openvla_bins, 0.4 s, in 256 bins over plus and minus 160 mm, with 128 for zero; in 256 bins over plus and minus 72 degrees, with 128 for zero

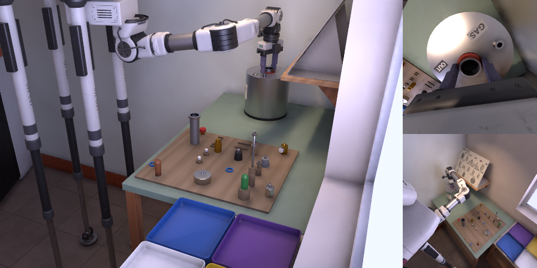R 287 -280 1730, 0 89 45, 79 -28 55, 55. Base. Camera 741, 0 -89 -46

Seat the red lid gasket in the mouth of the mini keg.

128 128 128 128 128 128 158 128 128 128
